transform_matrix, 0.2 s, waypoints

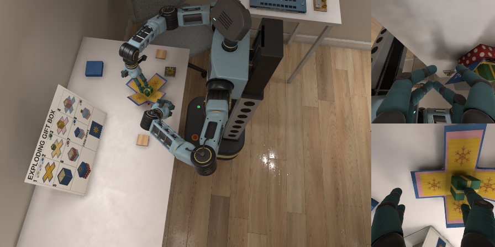R 484 82 890, 3 6 -100, -82 57 1, 112, tips 19 -67 131, 19 66 131, -19 66 131, -19 -66 131. L 303 192 878, -21 -68 -70, 95 -30 0, 35, tips 18 51 132, 19 -1 126, -19 -6 129, -19 6 129. Base. Camera 171 764 2118, 2 -37 -93, -99 -12 2
right matrix: -0.565 -0.825 0.030 0.484 -0.822 0.565 0.065 0.082 -0.070 0.012 -0.997 0.890; gripper: 0.112; thumb: 0.019 -0.067 0.131; index: 0.019 0.066 0.131; middle: -0.019 0.066 0.131; ring: -0.019 -0.066 0.131
left matrix: 0.210 0.954 -0.214 0.303 0.668 -0.300 -0.681 0.192 -0.714 0.000 -0.700 0.878; gripper: 0.035; thumb: 0.018 0.051 0.132; index: 0.019 -0.001 0.126; middle: -0.019 -0.006 0.129; ring: -0.019 0.006 0.129
base: 0.000 0.000 0.000

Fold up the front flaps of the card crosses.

right matrix: -0.565 -0.824 0.037 0.485 -0.822 0.566 0.062 0.082 -0.073 0.004 -0.997 0.889; index: 0.019 0.064 0.132; middle: -0.019 0.066 0.132
left matrix: 0.210 0.954 -0.215 0.311 0.665 -0.300 -0.683 0.187 -0.716 0.001 -0.698 0.894; gripper: 0.037; thumb: 0.018 0.052 0.131; middle: -0.019 -0.001 0.127; ring: -0.019 0.001 0.127
